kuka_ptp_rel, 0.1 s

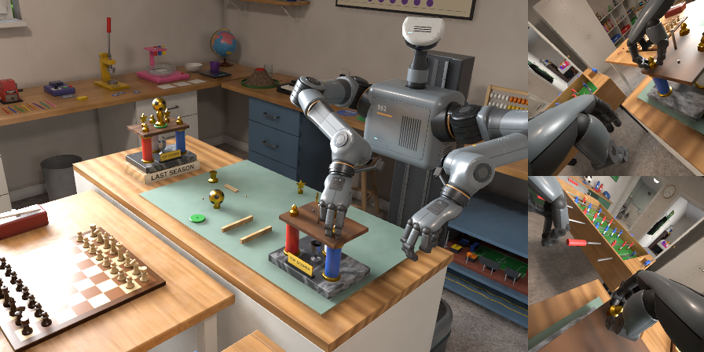R joints 101 21 -92 77 69 -53 66, 644 176 177, 3 2 -100, 91 41 4, 17, tips 17 31 123, 25 64 124, 6 65 124, -14 43 56. L joints 69 103 -73 116 90 -42 19, 576 370 182, 0 0 -100, -97 26 0, 35, tips 17 -21 123, 26 -72 124, 6 -72 124, -13 -40 66. Torso joints 559. Base. Camera 1521 832 799, -63 -66 -40, -73 68 2

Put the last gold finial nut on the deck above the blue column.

R: PTP_REL {A1 0.66, A2 -3.43, A3 0.02, A4 -3.35, A5 -0.04, A6 -6.20, A7 7.94}
R: GRIP(2.2)
L: PTP_REL {A1 0.01, A2 -0.07, A3 0.00, A4 -0.03, A5 -0.06, A6 -0.05, A7 0.06}
L: GRIP(34.6)
